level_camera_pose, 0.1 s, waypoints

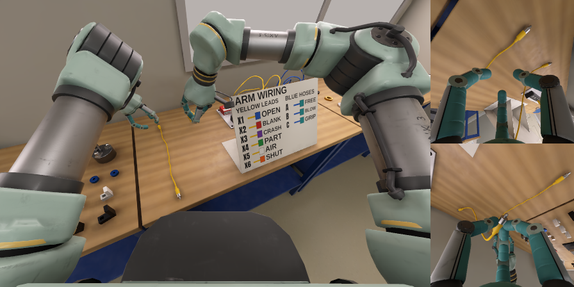R -71 291 406, -28 94 21, -77 -9 -63, 6, tips 0 -15 146, 6 7 142, -6 7 142. L -288 392 515, 37 91 18, -26 -9 96, 45, tips 0 31 146, 27 -15 147, -26 -16 147. Base. Head 0 46. Camera 507, 0 72 69, 100 0 0
R482573352472594521423491437006t500500500i500500500m500500500 L428598379537591518474491596045t500500500i500500500m500500500 B500500500 E500500

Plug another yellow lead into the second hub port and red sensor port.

R471554363459585532432494427007t500522488i482486484m518485484 B500501500 E502501
